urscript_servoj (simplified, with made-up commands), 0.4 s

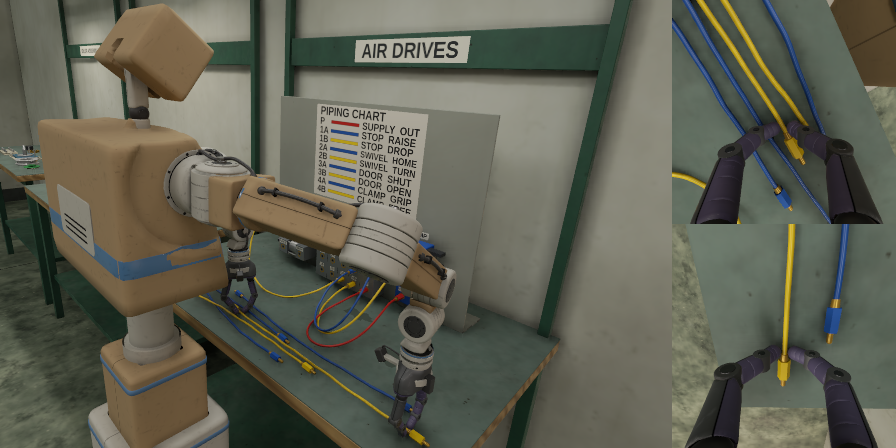R joints 88 82 -122 95 -56 -3 103, 250 -552 17, 0 0 -100, 100 -3 0, 8, tips 0 -12 146, 0 12 146. L joints 79 -2 -110 96 -66 -12 157, 264 28 16, -5 -9 -99, -87 50 0, 7, tips 0 12 146, 0 -12 147. Torso joints 591. Base. Camera -340 -881 631, 70 65 -31, 69 -72 6
right: servoj([1.5414, 1.4341, -2.1336, 1.6565, -0.9758, -0.0526, 1.8035])
right: rq_move(239)
right: set_thumb([0.000, -0.012, 0.146])
right: set_index([0.000, 0.012, 0.146])
left: servoj([1.3740, -0.0291, -1.9197, 1.6826, -1.1489, -0.2015, 2.7375])
left: rq_move(241)
left: set_thumb([0.000, 0.012, 0.146])
left: set_index([0.000, -0.012, 0.147])
set_torso([0.591])
set_base([0.000, 0.000, 0.0000])

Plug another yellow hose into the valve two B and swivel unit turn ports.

right: servoj([1.4945, 1.4303, -2.0946, 1.6462, -0.9689, -0.0542, 1.7987])
right: rq_move(255)
right: set_thumb([0.000, -0.006, 0.146])
right: set_index([0.000, 0.006, 0.147])
left: servoj([1.3673, -0.0289, -1.9243, 1.6711, -1.1401, -0.2031, 2.7253])
left: rq_move(255)
left: set_thumb([0.000, 0.004, 0.146])
left: set_index([0.000, -0.005, 0.147])
set_torso([0.592])
set_base([0.000, 0.000, -0.0001])
